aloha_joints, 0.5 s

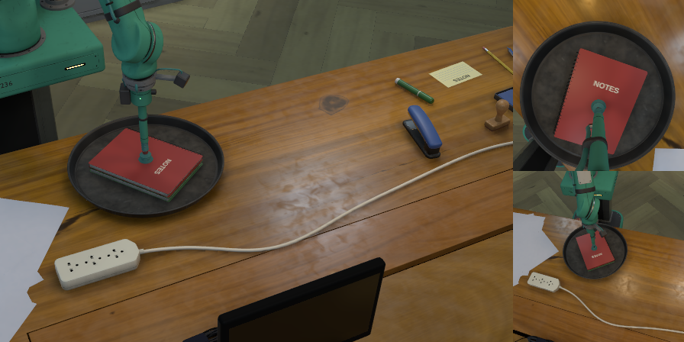R joints -20 16 29 103 -9 38 129, 492 158 28, 0 0 -100, 87 -49 0, 40. Torso joints 530. Camera 1750 -346 1148, -64 41 -65, 51 86 4
[-0.348, 0.272, 0.503, 1.801, -0.163, 0.655, 2.253, 1.00, 0.530]

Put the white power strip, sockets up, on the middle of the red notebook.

[-0.244, 0.108, 0.479, 1.884, -0.194, 0.553, 2.026, 1.00, 0.530]
